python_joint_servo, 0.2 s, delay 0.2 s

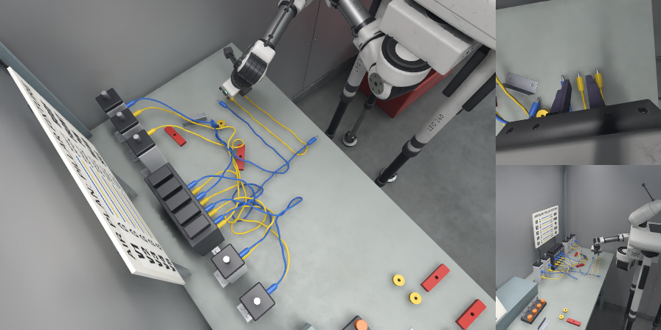R joints 107 104 -94 127 70 -87 107, 530 -373 941, 5 -50 -87, -99 -10 0, 26. Torso joints 634. Base. Camera 885 192 1846, -23 -32 -92, -76 64 -3
arm.servo_j([1.862, 1.815, -1.634, 2.221, 1.222, -1.516, 1.867])
arm.gripper.move(0.026)
torso.move(0.634)
base.move(0.000, 0.000, 0.000)

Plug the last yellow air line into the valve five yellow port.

arm.servo_j([1.844, 1.781, -1.685, 2.225, 1.168, -1.515, 1.909])
arm.gripper.move(0.029)
